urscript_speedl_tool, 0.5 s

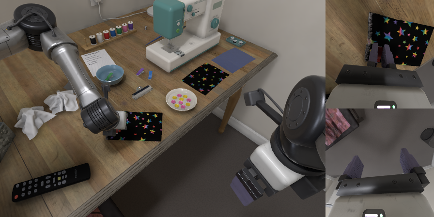R 178 321 136, 2 100 6, 90 -4 44, 94. L -151 545 421, 2 85 53, 100 0 -4, 14. Base. Camera 590, 1 74 67, 100 -2 0

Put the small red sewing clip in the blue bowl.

speedl(in_tool([0.000, 0.000, 0.000, 0.00, 0.00, 0.00]), a=5) # right
rq_move(0) # right
speedl(in_tool([0.162, -0.036, 0.000, -0.16, -0.02, 0.26]), a=5) # left
rq_move(255) # left
set_base([0.000, 0.000, 0.000])
